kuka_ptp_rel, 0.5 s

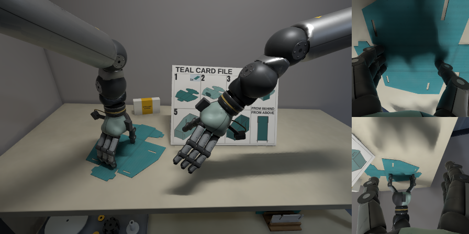R joints 102 39 -115 125 -36 -10 11, 464 -5 118, 21 54 -82, -93 36 0, 126, tips 0 -75 145, 23 74 147, 0 74 147, -23 74 147. L joints 99 22 -125 81 -61 13 -73, 594 176 18, -1 1 -100, 73 -68 -1, 99, tips 0 60 144, 23 -58 147, 0 -57 147, -23 -58 147. Torso joints 708. Base. Camera 149 141 409, 81 -28 -52, -30 -95 6

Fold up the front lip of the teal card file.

L: PTP_REL {A1 1.98, A2 1.69, A3 -2.46, A4 4.63, A5 2.04, A6 -0.76, A7 -11.83}
L: GRIP(96.8)
L: SET_thumb({thumb_x 0.0, thumb_y -0.9, thumb_z 0.6})
L: SET_ring({ring_x 0.0, ring_y 1.1, ring_z -0.4})
